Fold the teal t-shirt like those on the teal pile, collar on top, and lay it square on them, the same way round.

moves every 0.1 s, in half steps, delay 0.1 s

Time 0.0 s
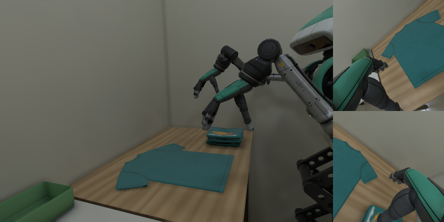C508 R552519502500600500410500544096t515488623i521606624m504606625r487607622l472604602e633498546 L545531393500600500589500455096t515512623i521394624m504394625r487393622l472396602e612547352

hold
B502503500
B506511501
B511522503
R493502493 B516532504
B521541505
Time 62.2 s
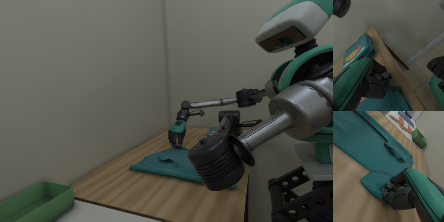C508 R515582504495600498452495412000t515548621i523555626m504554625r487548622l472550609e609527527 L574579453503600506451507413000t514446617i521449623m503446623r487441622l472439609e527541353

L499502496
Lr500498500
L499502498
hold
hold
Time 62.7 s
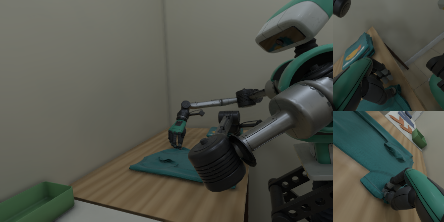C508 R515582504495600498452495412000t515548621i523555626m504554625r487548622l472550609e609527527 L574579453503600506451507413019t515470624i521436626m504436625r487435622l472434609e527541352

hold
hold
hold
hold
L501500502
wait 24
L494506499
L489514498
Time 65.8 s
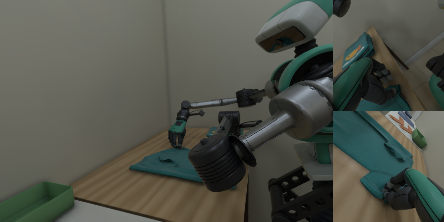C508 R515582504495600498452495412000t515548621i523555626m504554625r487548622l472550609e609527527 L574580453503600506451507413019t515470624i521436626m504436625r487435622l472434609e527541352

L492518499
L496516501
L498512501
hold
L498508501t500501500
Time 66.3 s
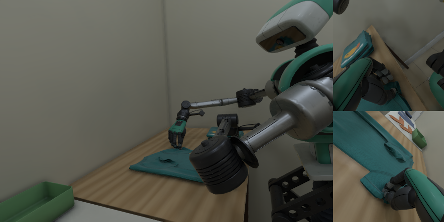C508 R515582503495600498452496412000t515548621i523555626m504554625r487548622l472550609e609527527 L573582452503600506451506413019t515470624i521436626m504436625r487435622l472434609e527541352

L498506501
hold
Lt500499500i500502499m500501500r500502500l500501500
L499504498t500497500i500503499r500506500l500506500
Lt500500501i500502500r500502500l500502500
Lt500498500r500503500l501504500
Lt501487496i500506498m500504499r500503500l501503500
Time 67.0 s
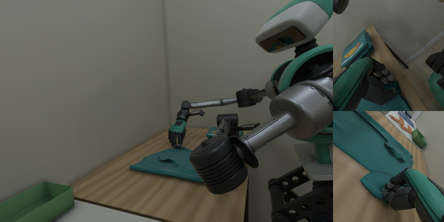C508 R515582504495600498452495412000t515548621i523555626m504554625r487548622l472550609e609527527 L573582452503600506451506413016t515469624i521438625m504437625r487439622l472437609e527541352

Lt502476491i499512496m500507498r500504500
Lt500501501i500501501m500501501r500500499l500499500
L500502503t499505502i500498501m500499500r500501500l500501500
L498504501t500497499i500503499m500502499r500503500l500503500
L500506500t502484493i500511496m500506498
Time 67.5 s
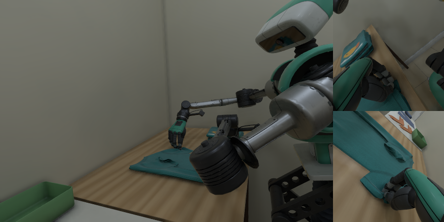C508 R515582504495600498452495412000t515548621i523555626m504554625r487548622l472550609e609527527 L573583453503600506451507413003t516459622i521442625m504440625r487442622l473440609e527542352

Lt501488495i500508497m500505498l500503500
Lt501495499i500504499m500502500
Lt500500501i499502500m500500501r500501500l500501500
L500504500t500503502i499500500m500499501l500501500
Lt500504502m500499501r500502500l500502500
Lt500505502i500499500
hold
L499506498t500504501i500501500
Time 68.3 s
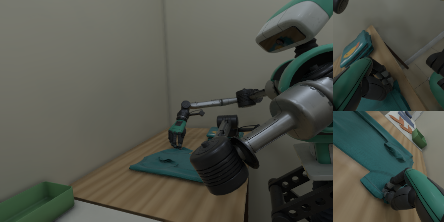C508 R515582504495600498452495412000t515548621i523555626m504554625r487548622l472550609e609527527 L573583453503600506451507413000t515454621i521445624m504445623r487447622l472445609e527542352

Lt500502501i500502500
Lt501495498i500505498m500501500
Lt502487494i500510496m500504499
Lt504477487i499516493m500507497
Lt504477486
Li499516493r500501500
Lt505479488m501506498l500501500
Lt500513506i500497502m500497503r500502500l500502500
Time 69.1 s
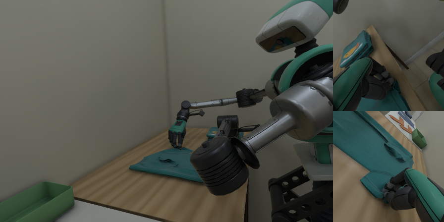C508 R515582504495600498452495412000t515548621i523555626m504554625r487548622l472550609e609527527 L573583453503600506451507413000t515447617i523449623m504447623r487448622l472445609e528542351

R500500500 L500498500500500500500t500514508i497497503m500500503r500505500l500505500
Lt499514509i497497503m500500503l500505500
Li498501501m500502502
Lt501510506i499503500m500503501
Lt501509505i499505499m500504501
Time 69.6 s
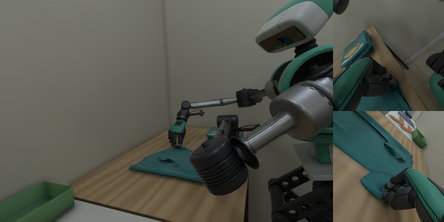C508 R515582504495600498452496412000t515548621i523555626m504554625r487548622l472550609e609527527 L573583453503600507451507413000t514444620i522448626m503450625r487453622l472451609e527542351

Lt502506502i498506498m501502499
Lt503490495i497515494m501507497
Lt505477486i496522490m502510494
Lt506475484i496524488m502512494
hold
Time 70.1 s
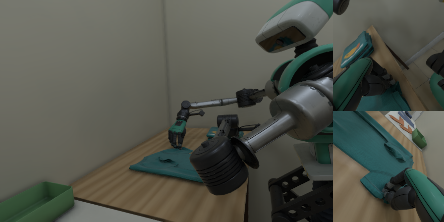C508 R515582504495600498452496412000t515548621i523555626m504554625r487548622l472550609e609527527 L573582453503600507451507413000t514443620i523449626m504451625r487453622l472451609e527542351

hold
Lt506477485i496521489
Lm502509495
L498504501i497520490
L502502506497500502500
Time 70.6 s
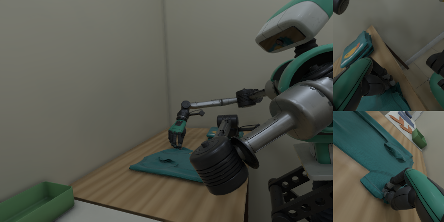C508 R515582504495600498452495412000t515548621i523555626m504554625r487548622l472550609e609527527 L573583453503600507451507413000t515442619i522451625m505453624r487453622l472451609e527542352

L504500512495500504500t503478486i495520490
L505494516t503488493i497513494m499502499r500497500l500497500
L505490516497500500500t501504501i498504498m499496502r500495500l500495500
L503486510t500521504i499492500m499486503r500488500l500489500
L500484503t501517505i499496501m500490504r500495500l500495500
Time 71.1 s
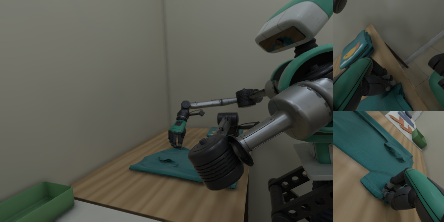C508 R515582504495600498452495412000t515548621i523555626m504554625r487548622l472550609e609527527 L574581456502600503451504413000t514443619i522451625m505457621r487449621l472448609e527541357

L498486497t501522505i500490501m499488503r500493500l500493500
L496492495t501519507i500493502m499488506r500499500l500498500
L495496494t501525506i499487501m499483505r500493500l500493500
L494498495t501530507i500483502m499478506r500490500l500492500
L496500498t501531507i500482502l500492500
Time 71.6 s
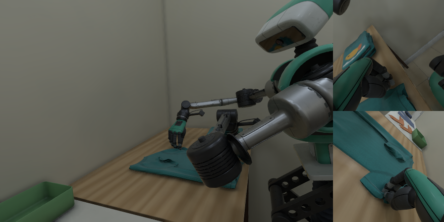C508 R515582504495600498452495412000t515548621i523555626m504554625r487548622l472550609e609527527 L573579455502600503451504413000t514444617i521451622m505455618r487440621l472438609e526540356

L499502498t501532508r500492500l500492500
Lt501532509i500481504m499480508
Li500481505
hold
Lm499481508
hold
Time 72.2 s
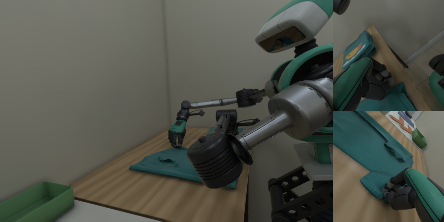C508 R515582504495600498452495412000t515548621i523555626m504554625r487548622l472550609e609527527 L572579455502600503451504413000t514444614i522449620m505454615r487430622l472429609e526540356

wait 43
L501492502501500502500t501528510i500485505m499486507r500504500l501503500
L501484502t501527510i500487505m499482510r500505500l501504500
L502482503t501532510i500482505m499483508r500499500l500498500
L502484503t501526510i500487505m499485508r500502500l500502500
L501490502t501532510i501481505m499477510r500496500l500497500
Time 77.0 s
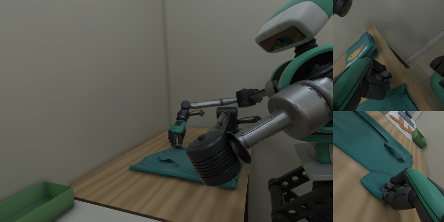C508 R515582504495600498452496412000t515548621i523555626m504554625r487548622l472550609e609527527 L573576455502600504451504413000t514444615i521449621m505454616r487432622l472430609e526539357

L501494502t501526510i500487504m499487507r500504500l500504500
Lt501532510i501482504m499480508r500497500l500497500
L500498500t501537510i501480504m499474509r500493500l500492500
Li501476505m499468509r500486500l501487500
Lt500547510i501467505m499464509r500484500l500483500
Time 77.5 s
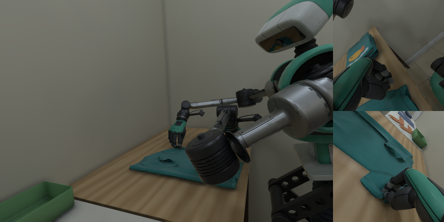C508 R515582504495600498452495412000t515548621i523555626m504554625r487548622l472550609e609527527 L573575456501600504451504413000t515445615i522445622m504451615r487425622l472423610e525539357

Lt499547510i501466504m499462508r500482500l501487499
Lt500528501i498479500m500479502r500486500l500491498
Li498489499l500493498
Lt501509499
hold
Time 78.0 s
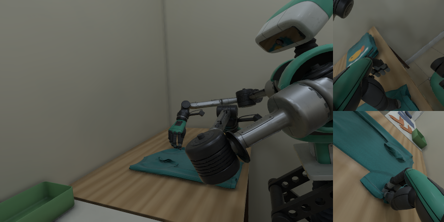C508 R515582504495600498452495412000t515548621i523555626m504554625r487548622l472550609e609527527 L573575456501600504451504413076t515498625i521408626m503408626r487407622l473408608e526539357

Li500499500
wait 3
L499502498t500494500i500505500m501505499r500505500l500505502
L498504497502498499500t500491500i500511500m501511499r500511500l500508502
L499504496t500487500i500511500m500512500r500512500l500512501
L499506496t500488500i500511500m500512500r500512500l500511500
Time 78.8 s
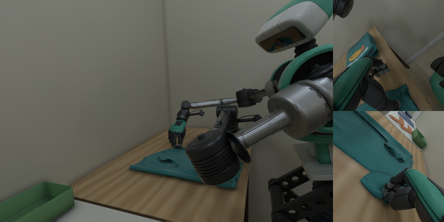C508 R515582504495600498452495412000t515548621i523555626m504554625r487548622l472550609e609527527 L573576455502600505452505412064t515493624i521414626m504415625r487414622l473413610e526539356

L498508494t500489500i500512500m500512500r500512500l500509499
L496510495t500490500i500512500m500512500r500512500l500511500
L498512497t500491500i500511500m500505500r500505500l500505500
L498514497t500492500i500506500m500505500r500505500l500505500
L499512498t500497499i500503499r500507500l500506500
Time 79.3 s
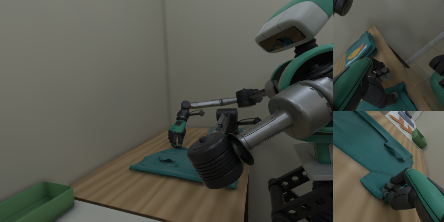C508 R515582504495600498452496412000t515548621i523555626m504554625r487548622l472550609e609527527 L572578454502600505452505412032t515478624i521431626m504430625r487429622l473428609e526540354

L500510500t501486497i500509498m500507499r500509500l500508500
L500508500t500499500i500501500m500501500r500501500l500501500
L502506499t500493498i500504499m500502499r500503500l500503500
Lt499505502i500496501m500498501r500496500l500496500
L500500500
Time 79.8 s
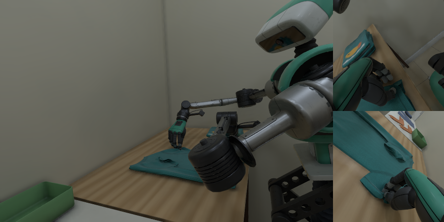C508 R515582504495600498452495412000t515548621i523555626m504554625r487548622l472550609e609527527 L572581454502600505452505412019t515469623i521436624m504434625r487436622l472434609e527541353

Li500496501
Lm500499500
L500500500
L500500500499502498500
L500504500
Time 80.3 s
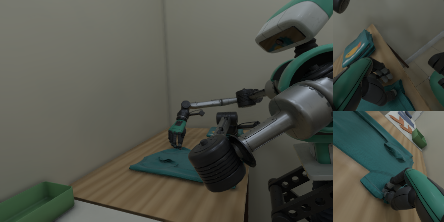C508 R515582504495600498452496412000t515548621i523555626m504554625r487548622l472550609e609527527 L572581454502600504452505413026t515474625i521433625m504432626r487432622l472430609e527541354

L500506500
L500506500
L500506500
L500506500
L500508500
L500506500
hold
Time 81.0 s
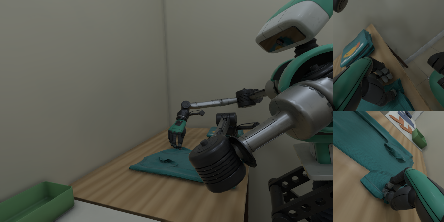C508 R515582504495600498452496412000t515548621i523555626m504554625r487548622l472550609e609527527 L572582454502600504451505413026t515474624i521433625m504432626r487432622l472430609e527542354

Lt501500500
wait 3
L500506500497502502500t501501500
L501508502489502505500
L501506502489500505500
Li500501500m500501500r500501500l500501500
L500504500498500501500t500499500r500505500l500505500
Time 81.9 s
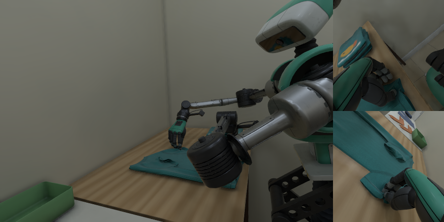C508 R515582504495600498452495412000t515548621i523555626m504554625r487548622l472550609e609527527 L572582454499600498451498413026t515473624i521433625m504432625r487432622l472430609e526541357

L501504502t501493498i500504499m500502499r500506500l500506500
Lt501488497i500506498m500503498
L501504502t501484496i500508498m500504499
Lt501491498i500505499
L501502502t501493498i500504499m500503500r500501500l500501500
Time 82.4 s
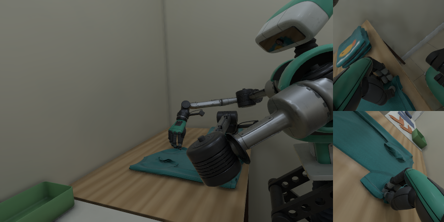C508 R515582504495600498452495412000t515548621i523555626m504554625r487548622l472550609e609527527 L572583454499600498451498413008t516461621i521439624m504436624r487438622l472436609e526541358

L501504502t500495499i500504500m500503500r500502500l500502500
L501504502r500503500
L500504500t500496499i500504500m500503500l500502500
L500506500t501495499i500504499m500503500r500503500l500503500
Lt501494498m500503499
Li500504499m500503500r500502500l500503500
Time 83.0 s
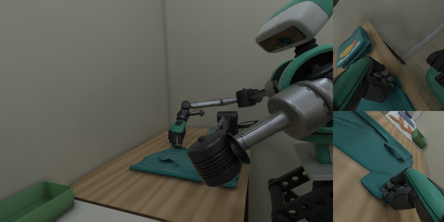C508 R515582504495600498452496412000t515548621i523555626m504554625r487548622l472550609e609527527 L573583455499600498451498413001t516458621i521443624m504441624r487442622l472440609e527541359

Lt501493498i499505499r500502500
hold
Lm500503499r500502500l500501500
Lt501491497i500506498m500503499l500501500
L499506498t501489496i500507498m500504499
L499504498l501501500
Lt501489496r500501500
L499502498t501488495i500508497m500504498l500501500
Li500509497r500502500l500501500
Ll500501500
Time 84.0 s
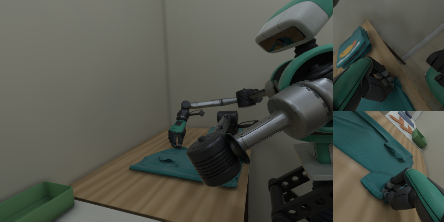C508 R515582504495600498452495412000t515548621i523555626m504554625r487548622l472550609e609527527 L572583455499600498451498413000t516458622i521443625m504443624r487446622l472444609e526541359

Lm501504499
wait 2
Lm500505498l500501500
R499498498
R496494495 L498498497502500499500
R495490489503500500500 L498494494t501487495
R493486487 L497492492503500498500
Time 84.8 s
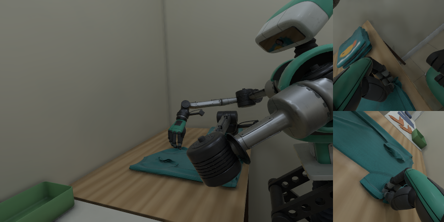C508 R514581503495600498452496413000t515548621i523555626m504554625r487548622l472550609e608527527 L572582454499600499451499413000t516458622i521443625m504443625r487447622l472446609e526541358

R492482486503500500500 L499488491503500498500
R493482483 L499488491503500498500
R493482483504500499500 L497488492504498499500i499510496r500501500
R492482486 L497488492506498498500
R494484485502500499500 L497488492
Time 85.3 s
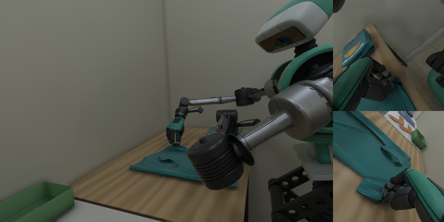C508 R512577499495600501452499412000t515548621i523555626m504554625r487548622l472550609e606525526 L572579452501600503452503413000t516457622i521443625m504443625r487448622l472446609e526540353

R495488486502500499500 L498490494503500498500
R497490492 L499492496
R498494497
hold
hold
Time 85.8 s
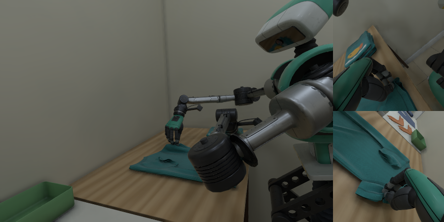C508 R511575497496600502452500412000t515548621i523555626m504554625r487548622l472550609e605524526 L571578451502600504452505413000t516457622i521443625m504443625r487448622l472446609e526540351

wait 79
R498494494501500502500 L499498498
R495490486 L498498494502500499500
R491486481 L497496492
R491484477 L496496491503500498500
R490482475501498502500 L494494492
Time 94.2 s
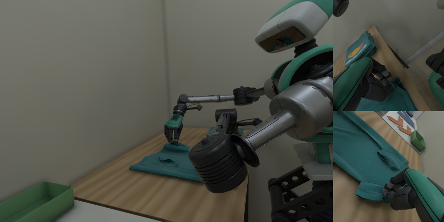C508 R510572494495600503452500412000t515548621i523555626m504554625r487548622l472550609e603524525 L571577450503600505452506413000t516457622i521443625m504443625r487448622l472446609e527539349

R490482475 L494494492503500498500
R488480474501500502500 L496494491503500498500
R486480471501500502500 L496496488503498498500
R485480469503498500500 L495496486504498499500
R484480467504498499500e475484489 L492496486506498498500
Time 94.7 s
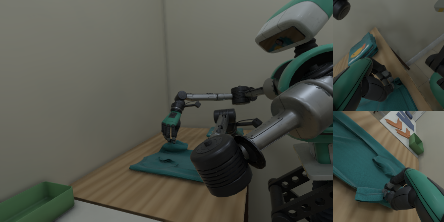C508 R507568487494600504452500412000t515548621i523555626m504554625r487548622l472550609e599522523 L569576448505599509453510413000t516457622i521443625m504443625r487448622l472446609e528539343

R483480466504500499500 L492494486505498496500
R483484463503500498500 L492496486505498496500
R482488461503498498500 L494498485505500496500
R481492460506498498500 L493500483506500498500
R481496460506498498500 L493500483508498497500
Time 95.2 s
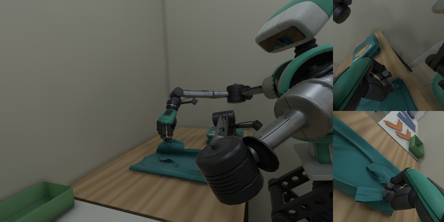C508 R502563477495600508454505411000t515548621i523555626m504554625r487548622l472550609e591519519 L567575444507599514454516413000t516457622i521443625m504443625r487448622l472446609e530538335

R481502457503498498500 L493502483506498495500
R481508457503498498500 L493504483506498495500
R481512460504498499500 L492504486508498497500
R482516461504498499500e473496473 L492506486506498498500
R482520461504500499500e473496473 L492508486505498496500
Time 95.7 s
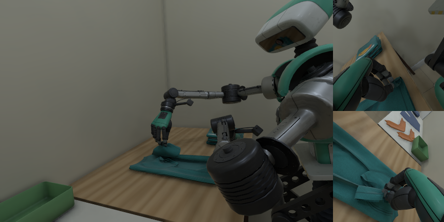C508 R496565466498599512455509411000t515548621i523555626m504554625r487548622l472550609e583519511 L565576440510597521456523413000t516457622i521443625m504443625r487448622l472446609e533536327

R483522463504500499500 L492508486505498496500
R485524466 L495508486505500496500
R486522471502498499500 L495508486504500499500
R487522472502498499500 L495508489504498499500
R488522474503498500500 L495508489
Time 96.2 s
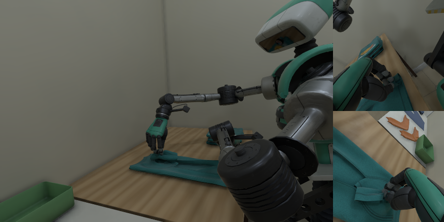C508 R492572457499599514457513411000t515548621i523555626m504554625r487548622l472550609e577521504 L563578436512596525458528414000t516457622i521443625m504443625r487448622l472446609e536535321

R488522477 L496506491502500499500
R490518480 L497506492502500499500
R493514483502498499500 L497506492502498499500
R497508490
L502500499502500499500
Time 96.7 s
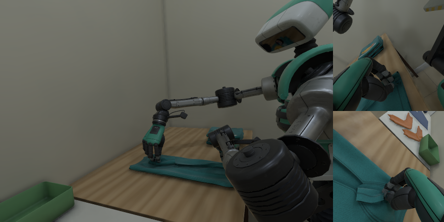C508 R489577452500599516458515410000t515548621i523555626m504554625r487548622l472550609e574522498 L562580434513595527459530414000t516457622i521443625m504443625r487448622l472446609e538534318

hold
L500500500
hold
hold
hold
hold
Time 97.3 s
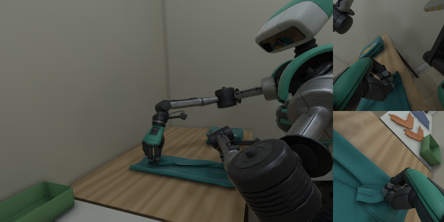C508 R489577451499599516458515410000t515548621i523555626m504554625r487548622l472550609e574522498 L562580434513595528459531414000t516457622i521443625m504443625r487448622l472446609e538534318

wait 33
R501504504
R504506509500502500500 L499498496
R505508511 L498500494
R504508509 L498502494i499510497
R501506502t503518490i496483492m501494496r500503500l500503500 L497500492t501493498i499507498m500503499r500498500l500498500
R496502495t501502499i497493497m500499499r500506500l499506500 L496498491t500502501i500501500m500499500r500494500l500494500
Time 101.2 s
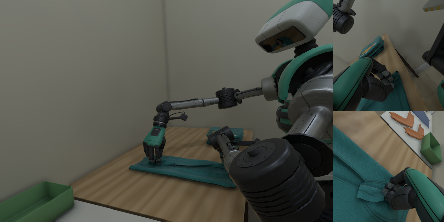C508 R490579453500599516457514411000t515548621i523555626m504554625r487549622l472550609e575523500 L562580433513595528459531414000t516457622i521443625m504443625r487448622l472446609e539533316

R495498489t500485503i499505499m500508500r500512500l500513500 L496498491t499513502i500493500m500492500r500487500l500492500
R495496486t501488504i501501499m500502500r500507500l500507500 L496498488t499509502i500497500m500496500r500493500
R493498483t502481504i500506499m501507500r500508500l500507500 L495498486t499513501i500492500m500492500r500492500l500492500
R489498478t500487501i500508500m500507500r500508500l500507500 L493500483t500507500r500496500l500493500
R487498472498500501500t500492500m500507500l500508500 L491498481t500504500l500495500
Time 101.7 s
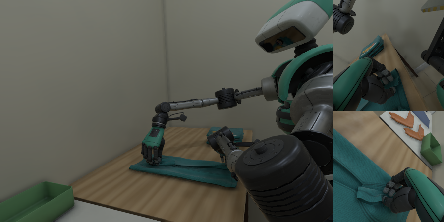C508 R488579450500599516457515411013t515532625i521560625m504561625r487560622l472561609e573523496 L560580430513595528459531414018t515470624i521437625m504436625r487437622l472435609e541531313

R485496469l501506500 L489496481
R485496469500500500500 L489494481
R486494471t500501500 L489492481498500501500
R490488475 L490486483492500503500
R494480482e492484489 L488478487485500506500
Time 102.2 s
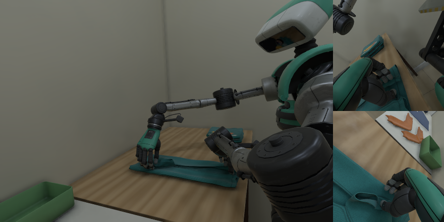C508 R484578442500599516457514411023t515528625i521566625m504566625r487566622l473568609e569522488 L557578424513596527459530414023t515472624i521434625m504434625r487434622l472432609e543527309

R500472490e497480502 L488472494483500507500
R508466497498500501500 L489468498483500507500
R519462509494504502500 L492466503481500509500
R524458520491508504500 L493466507480500510500
R533462528486510505500 L494470512478500511500e463494541
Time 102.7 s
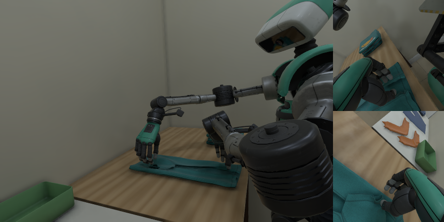C508 R486569441498599513455511411022t515528625i521566625m504566625r487566622l473568609e571519496 L554570423505599511457512410023t515472624i521434625m504434625r487434622l472432609e537525314

R535468531487508502500 L494476512480500510500
R522482521491504501500 L497486507487500507500
hold
R500500497499500498500
hold
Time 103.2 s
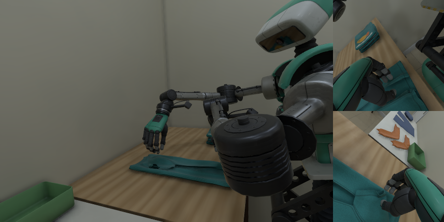C508 R492564446496600506451503413022t515528625i521566625m504566625r487566622l473568609e577519504 L553566424499600499457499410023t515472624i521434625m504434625r487434622l472432609e532524321

R503500500 Lr500499500
R516498505 L500500497500502500500
R529498509499498498500t500499500r500501500 L499500491502502499500t500501500i500499500l500499500
R537498510 L497500490502502499500
R541498509497496500500l500501500 L496500488
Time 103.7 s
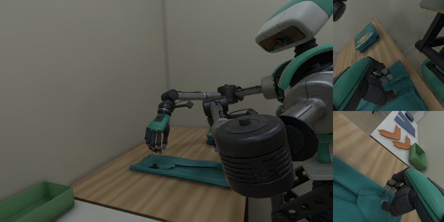C508 R496564447497600505452503413023t515528625i521566625m504566625r487566622l473568609e580520508 L553566423500600500456500410024t515472624i521434625m504434625r487433622l472432609e533524319

R547498513496496498500 L496502488502502499500
R551500512496496498500i500501500m500501500 L497502485t500501500m500499500r500499500l500499500
R555498512496496498500 L495502484502502499500
R558498512496494498500t500499500r500501500l500501500e541500537 L495502484502504499500i500499500
R563498511496494498500e544498537 L495502484502504499500
